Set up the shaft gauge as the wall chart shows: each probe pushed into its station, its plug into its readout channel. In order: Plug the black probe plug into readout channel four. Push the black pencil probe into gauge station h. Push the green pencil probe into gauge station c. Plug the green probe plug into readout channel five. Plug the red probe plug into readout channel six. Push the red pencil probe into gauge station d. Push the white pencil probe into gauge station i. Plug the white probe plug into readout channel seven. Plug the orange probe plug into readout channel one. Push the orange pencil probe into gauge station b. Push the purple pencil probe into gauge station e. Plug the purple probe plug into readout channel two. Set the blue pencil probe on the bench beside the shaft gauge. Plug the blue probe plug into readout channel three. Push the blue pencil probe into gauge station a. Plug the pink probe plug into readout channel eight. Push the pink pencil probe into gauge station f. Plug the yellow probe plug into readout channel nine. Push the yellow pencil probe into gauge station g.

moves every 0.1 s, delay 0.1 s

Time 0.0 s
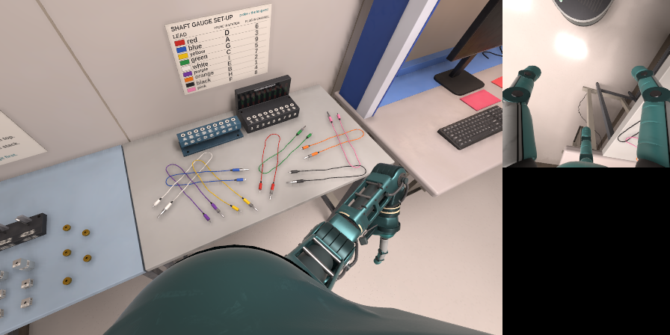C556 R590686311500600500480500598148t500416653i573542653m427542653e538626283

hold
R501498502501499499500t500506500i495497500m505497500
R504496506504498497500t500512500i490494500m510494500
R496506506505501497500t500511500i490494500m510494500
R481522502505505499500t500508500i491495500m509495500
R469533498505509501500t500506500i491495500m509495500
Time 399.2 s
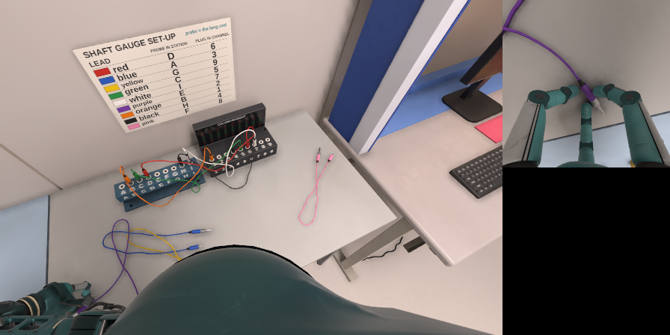C556 R378693260500600500457500410031t500475652i519511653m479512653e435622244

Rt500502500m501499500
hold
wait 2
R499492501498503501500
R498485501496507503500t500499500m499500500
R495488501493512506500
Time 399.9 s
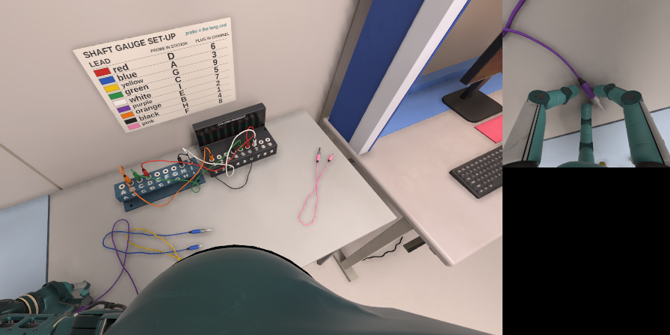C556 R377690260497600497452496412029t500477652i520511652m480511653e436623245

R494494501490517508500
R492497503489521509500
R491497503488522509500
R491497503487523508500
R492497503487523508500
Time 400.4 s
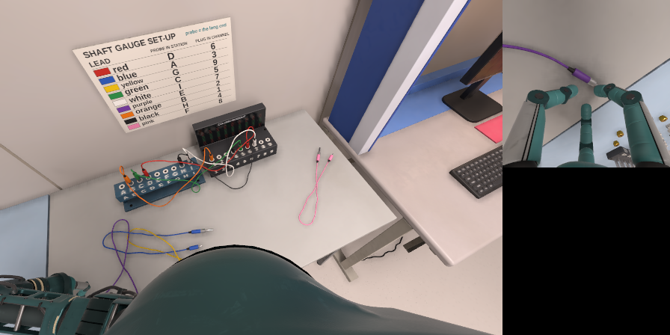C556 R372687261477596482426471439030t500476652i520511652m480512653e437624251

R493496503488523507500
R494496503488523506500
R494497502487524505500
R495497500487524504500
R496497498487523503500
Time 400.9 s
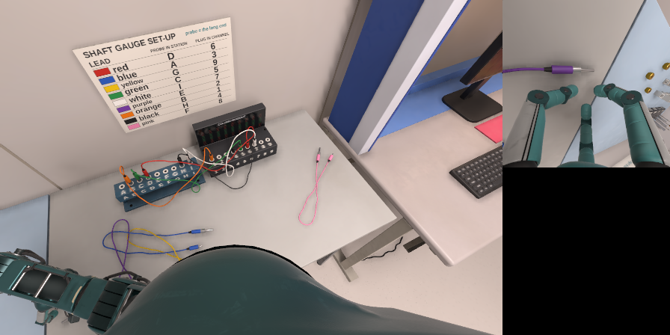C557 R368685261457587476413453486030t500476652i520511652m480512653e441627257

R498499497486523502500
R500500497486524501500
R502501497486524499500
R504502498485523498500
R505502498485522498500
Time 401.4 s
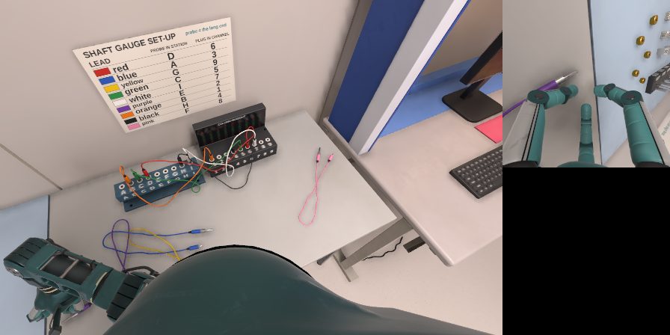C556 R368685260446581476418456537030t500476652i520511652m480512653e447631260

R507502499485522497500
R508502499485522496500
R509501500485522495500
R510500500484522494500
R510498500484521494500
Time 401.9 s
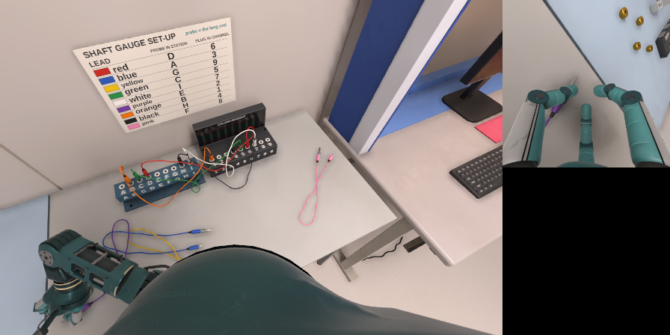C556 R372686259443579477440479577030t500476652i520511652m480512653e455636261

R510497499484521494500
R510495499483520494500
R510493499482520494500
R510492500482520493500
R510493501482519493500
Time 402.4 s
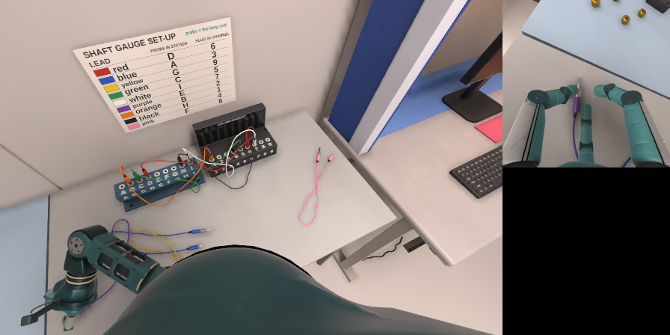C556 R378683259443578473474513596030t500476652i520511652m480512653e464640260

R510494502482519493500
R510495503482519493500
R510496504481518493500
R510496504481518493500
R510497504481518493500
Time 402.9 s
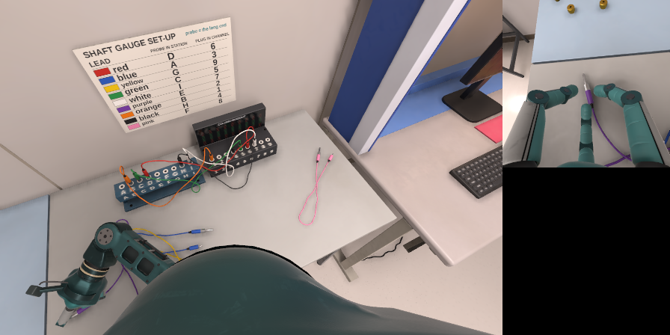C556 R383680260444576466511547587030t500476652i520511652m480512653e472643259

R511498505481518493500
R510498505480517493500
R510498505480516493500
R509499505481515494500
R507500505484513496500
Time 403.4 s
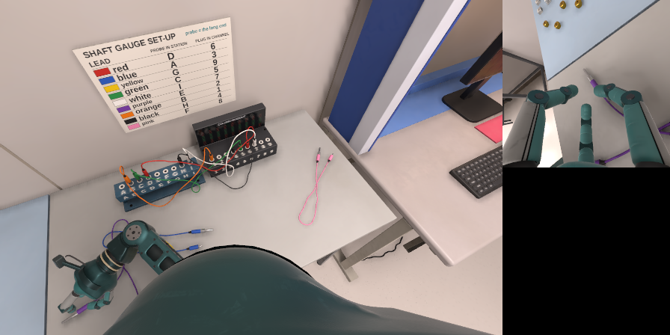C556 R388678263442569457543571556030t500476652i520511652m480512653e481646256

R506503504487510497500
R504506503490507498500
R502509501495504499500
R501511500498502499500
R501507500
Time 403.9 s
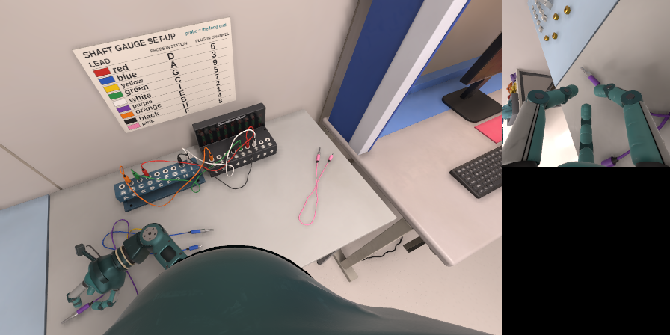C556 R390682264439564454551577539030t500476652i520511652m480512653e483647255

hold
R500500500
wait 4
R491505497
R482511493
R478513492
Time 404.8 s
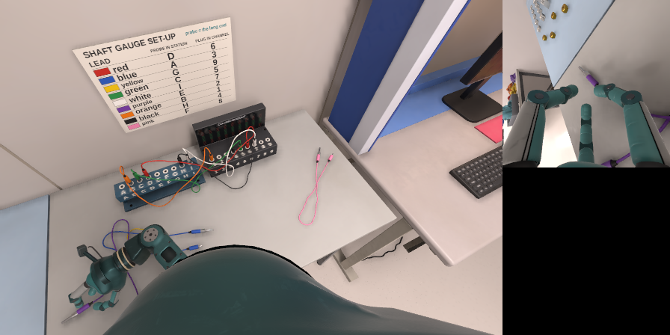C556 R387684263439564454551577539030t500476652i520511652m480512653e480646256

R480513492
R486512494
R493512497
R498511498
R500508500
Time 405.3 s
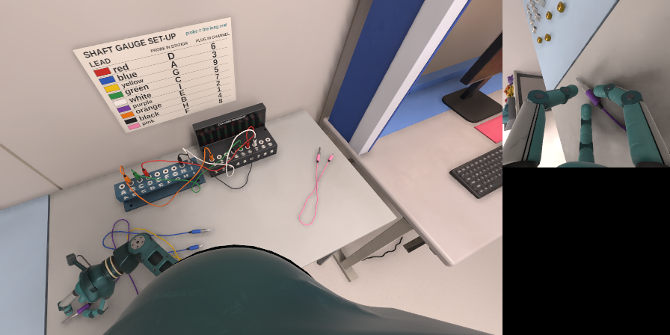C556 R380691260439564454551576539030t500476652i520511652m480512653e475644258

R500505500
hold
Ri501501501
hold
Ri502501501m498501501
hold
Ri503502501m497502501
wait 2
Rt500506500i496498501m503498501
Rt500511500i491495501m508495501
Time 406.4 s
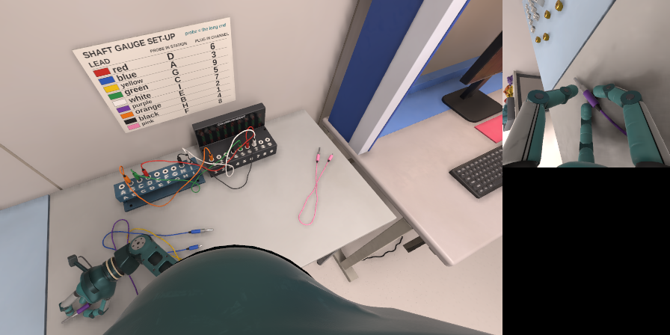C556 R379692260439564454551577539028t500477652i519511652m481511652e474644259

Rt500512500i491495500m509495500
Rt500504498i495497497m505497498
Rt500506496i490494493m509495494
Rt500509494i484491490m515491490
Rt500509495i484491490m516491490
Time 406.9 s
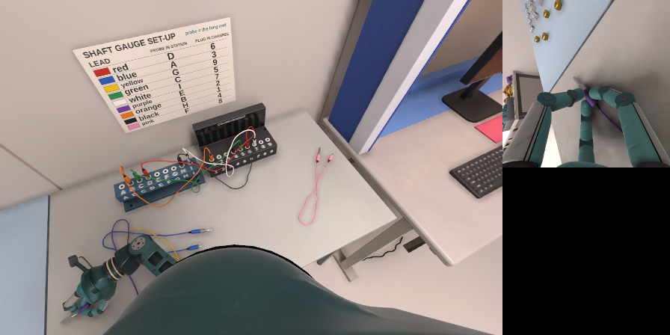C556 R380693260439564454551577539008t500490650i512507652m488507651e474644259

hold
hold
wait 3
R500496500
R500491500
R500488500
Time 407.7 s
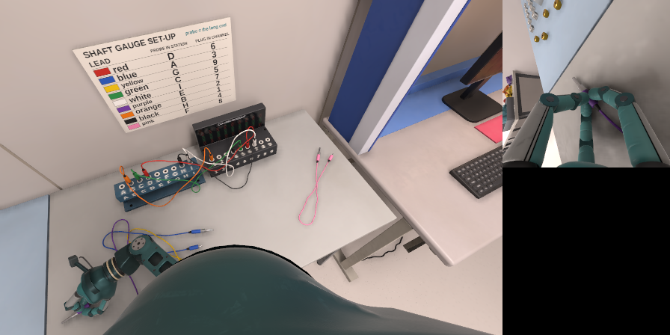C556 R380692260439564454551576539003t500496646i511507651m488507651e475644258

R500486500
R500482500
R500480500
R500482500
R500486500
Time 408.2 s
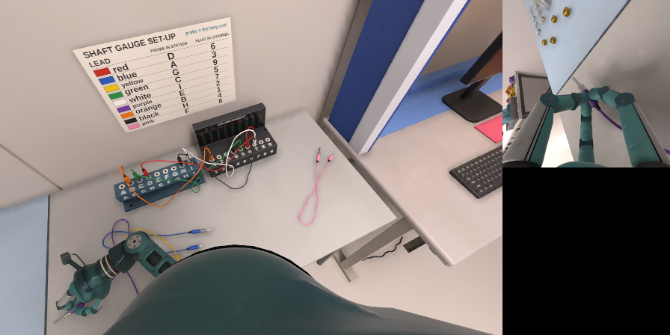C556 R380683260439565454551576539003t500496646i511507651m488507651e478645256

R500491500
R500494500
hold
hold
hold
